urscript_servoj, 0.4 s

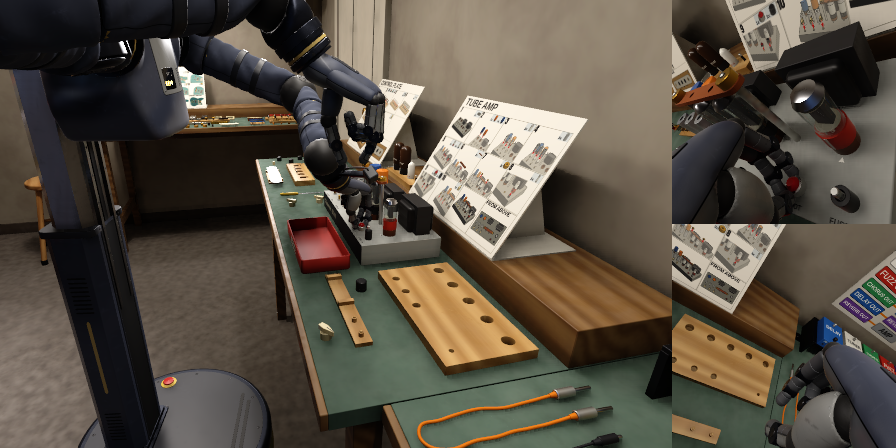R joints 102 84 -95 129 68 -69 49, 460 -330 312, 0 0 -100, 100 0 0, 6, tips 15 32 124, 15 62 125, 6 43 74, -10 40 66, -21 39 60. L joints 68 0 -102 79 41 -106 136, 510 3 69, 6 9 -99, -61 -78 -11, 1, tips 10 -39 122, 24 -62 126, 6 -48 121, -9 -40 59, -21 -39 53. Torso joints 790. Base. Camera 402 -915 450, 5 92 -38, 100 -6 0
servoj([1.7826, 1.4615, -1.6609, 2.2497, 1.1854, -1.2040, 0.8625]) # right
rq_move(239) # right
set_thumb([0.015, 0.032, 0.124]) # right
set_index([0.015, 0.062, 0.125]) # right
set_middle([0.006, 0.043, 0.074]) # right
set_ring([-0.010, 0.040, 0.066]) # right
set_little([-0.021, 0.039, 0.060]) # right
servoj([1.1831, 0.0000, -1.7884, 1.3734, 0.7076, -1.8553, 2.3662]) # left
rq_move(252) # left
set_thumb([0.010, -0.039, 0.122]) # left
set_index([0.024, -0.062, 0.126]) # left
set_middle([0.006, -0.048, 0.121]) # left
set_ring([-0.009, -0.040, 0.059]) # left
set_little([-0.021, -0.039, 0.053]) # left
set_torso([0.790])
set_base([0.000, 0.000, 0.0000])

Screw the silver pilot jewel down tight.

servoj([1.7809, 1.4679, -1.6621, 2.2456, 1.1876, -1.1976, 0.8536]) # right
rq_move(238) # right
servoj([1.2351, 0.1037, -1.8751, 1.5637, 0.5929, -1.6712, 2.1728]) # left
rq_move(255) # left
set_thumb([0.013, -0.049, 0.119]) # left
set_index([0.022, -0.052, 0.123]) # left
set_middle([0.006, -0.047, 0.121]) # left
set_ring([-0.010, -0.041, 0.057]) # left
set_little([-0.020, -0.040, 0.052]) # left
set_base([0.000, 0.000, 0.0008])
